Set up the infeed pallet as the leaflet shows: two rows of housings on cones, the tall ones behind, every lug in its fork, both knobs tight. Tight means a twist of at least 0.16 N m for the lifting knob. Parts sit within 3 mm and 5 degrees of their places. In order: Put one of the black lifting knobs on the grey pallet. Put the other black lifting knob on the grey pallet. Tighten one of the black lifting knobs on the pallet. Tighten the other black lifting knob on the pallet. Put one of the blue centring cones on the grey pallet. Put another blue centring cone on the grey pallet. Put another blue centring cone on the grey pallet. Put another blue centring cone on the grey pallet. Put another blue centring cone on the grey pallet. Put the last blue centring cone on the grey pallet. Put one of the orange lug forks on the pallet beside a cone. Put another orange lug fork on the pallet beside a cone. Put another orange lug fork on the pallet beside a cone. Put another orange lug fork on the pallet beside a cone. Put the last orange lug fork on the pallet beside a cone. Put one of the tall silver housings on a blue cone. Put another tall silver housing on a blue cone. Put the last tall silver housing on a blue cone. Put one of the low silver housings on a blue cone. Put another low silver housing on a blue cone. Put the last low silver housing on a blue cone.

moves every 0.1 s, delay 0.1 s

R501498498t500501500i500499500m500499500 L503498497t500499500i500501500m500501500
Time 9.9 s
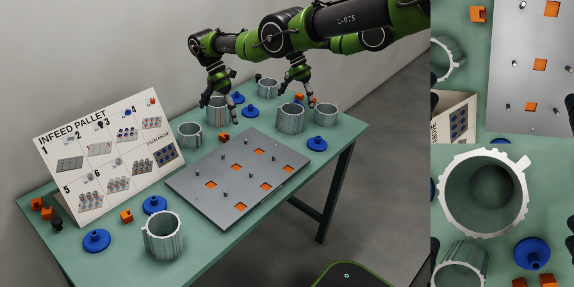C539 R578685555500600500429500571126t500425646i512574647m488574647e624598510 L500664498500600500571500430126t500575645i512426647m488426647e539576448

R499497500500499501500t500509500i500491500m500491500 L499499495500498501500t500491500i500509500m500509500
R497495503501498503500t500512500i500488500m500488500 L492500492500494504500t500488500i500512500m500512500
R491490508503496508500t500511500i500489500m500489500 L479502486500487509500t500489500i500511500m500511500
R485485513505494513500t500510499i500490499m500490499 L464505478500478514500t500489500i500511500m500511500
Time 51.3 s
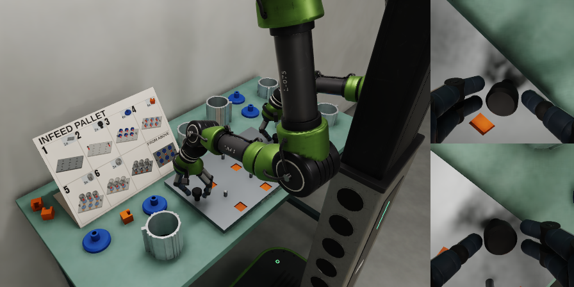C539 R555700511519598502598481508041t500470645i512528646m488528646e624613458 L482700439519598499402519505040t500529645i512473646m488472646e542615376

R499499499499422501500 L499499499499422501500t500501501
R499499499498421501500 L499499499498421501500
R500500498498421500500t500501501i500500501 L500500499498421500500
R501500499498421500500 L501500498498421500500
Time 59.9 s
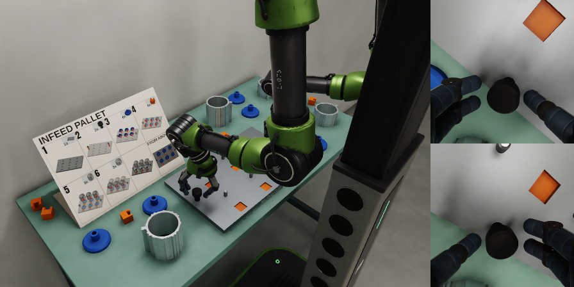C539 R555701511483598499402483495043t500469646i512530647m488530647e618617469 L482701440482598502598518491043t500531645i512471647m488470646e537618387

R501499500500421499500 L501499500500421499500
R500499501500421499500 L501500500501421499500
R500500500500421499500 L500500500501421499500
R500500500500422500500 L500500500501421499500
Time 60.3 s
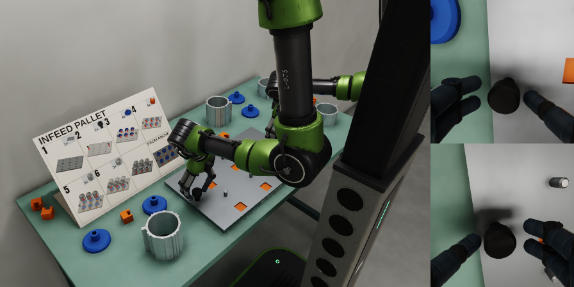C539 R555701511490598485440482422043t500469646i512530647m488530647e623616468 L482701440487598487570518569043t500531645i512471647m488470646e542617385

R500499501501436500500 L499499501501436500500
R500499501501460501500 L501499501501460500500
hold
hold
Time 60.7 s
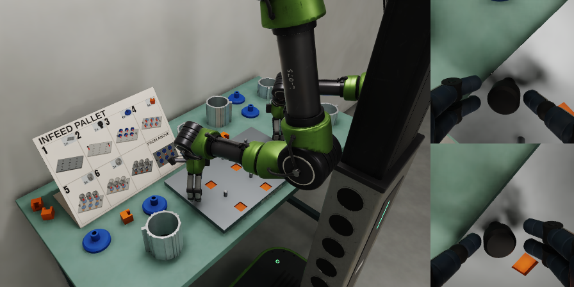C539 R555700511503598482506482402043t500469646i512530647m488530647e626614466 L482701440500598482507518598043t500531645i512471647m488470646e545615382

hold
L500500500
Rt500501500i500498500m500499500 Li500501500
R500500500t500510500i500490500m500490500 L500500500500500501500t500491500i500509500m500509500
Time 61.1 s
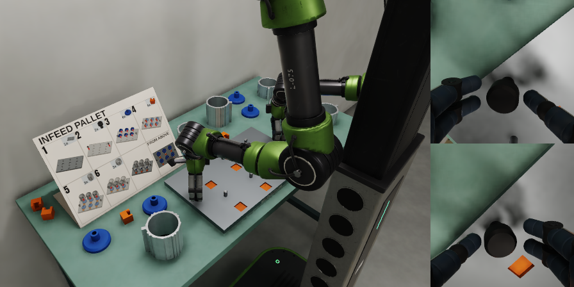C539 R555700511503598483512483402043t500469646i512530647m488530647e627614465 L482701440501599483501517599043t500531645i512471647m488470646e545615381

R500501501t500512500i500487500m500488500 L499500501t500488500i500512500m500511500
Rt500512500i500488500m500488500 L500501501500499501500t500488500i500512500m500511500
Rt500502499i500500499m500501499 Lt500500499i500500499m500499500
R501500499500515501500t500506496i500499497m500500498 L500500499500515500500t500496498i500501499m500501499
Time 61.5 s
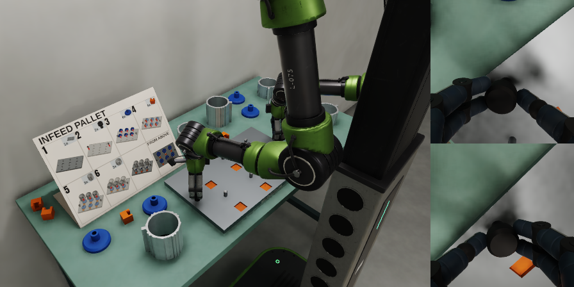C539 R555701512503598483512483402025t500477647i512519648m488519647e627614465 L482701441500599483501517599025t500522646i512480647m488479647e545615381

R502500498500538501500t500511494i500494496m500494496 L501500498499538500500t500491496i500506497m500506497
R502500499500559500500t500514494i500492497m500492497 L501500498500559500500t500486495i500510497m500510497
R502500498500572500500t500516495i500491498m500491498 L502500498500572500500i500508497m500508497
R502499498500577500500m500492498 L502500498500577500500t500484495i500509498m500509498
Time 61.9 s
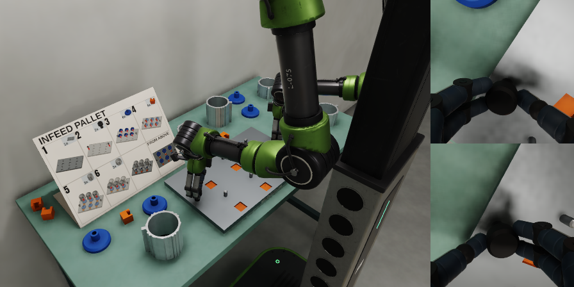C539 R555701512495598483473482405024t500478644i512519645m488519645e626614466 L482701441492598483539518590024t500522644i512482645m488481645e544616382

R502499497501579499500 L502500497500579499500t500485495
R502499497500579499500i500491497 L501500497500579499500
R501499497500579499500 L500500497499579499500i500509497
R501499497499579499500 L500500496499579499500
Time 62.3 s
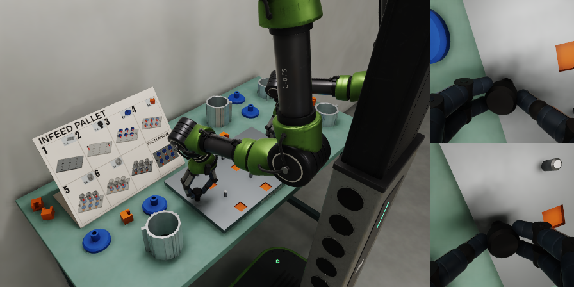C539 R555701512483598493411482458023t500478645i512519646m488519645e621616468 L483701440482598495593519530023t500521644i512482646m488481646e540617385

R500499497499580499500 L499500496499579499500
R499499497499580499500 L498500497499580499500
R499499497499580499500 L498500497498580500500
R498499497499579500500 L497500497498579500500
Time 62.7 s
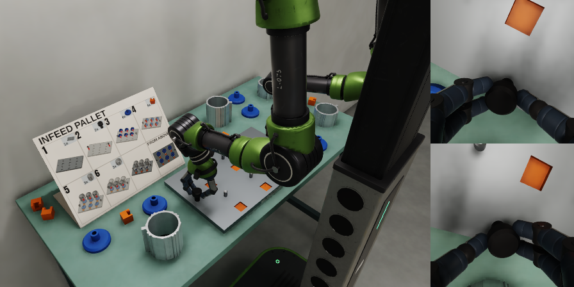C539 R555701512483598508410481540023t500478644i512519646m488519645e617617468 L483701440484598511584519449023t500521644i512482646m488481646e537618386

R498499497499579500500 L497500498498579501500
R498499498499579500500 L497500498498579501500
R498499498499579501500 L496500499499580501500
R498499499499580501500 L496500500499580501500
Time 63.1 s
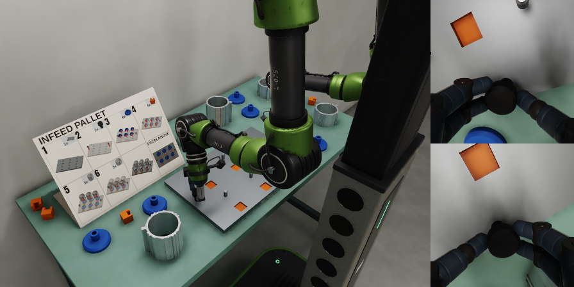C539 R555701511495598518472481594023t500479644i512519646m488519646e616617466 L483701440497598518516519403023t500521644i512482646m488481646e535618385

R498499499499579501500 L496500500499580501500
R498499500499579501500 L497500501499580501500
R499499501500579501500 L497500501499580502500
R499499501500579501500t500513496m500490497 L498500502500579502500
